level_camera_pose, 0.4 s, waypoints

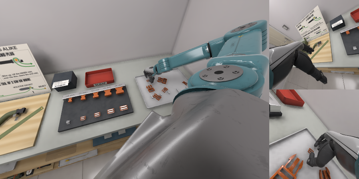R 101 516 504, 0 100 0, -47 0 88, 15, tips 17 25 107, 17 68 107, 7 43 74. L -452 304 20, 0 100 0, 75 0 -66, 96, tips 15 12 123, 21 -106 124, 4 -106 125. Base. Head -49 52. Camera 531, 0 78 62, 100 0 0
R525629376500600500453500588015t500500500i500500500m500500500 L387576255500600500575500434096t500500500i500500500m500500500 B500500500 E500500

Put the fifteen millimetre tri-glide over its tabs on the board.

R526633376500600500453500588015t500499500
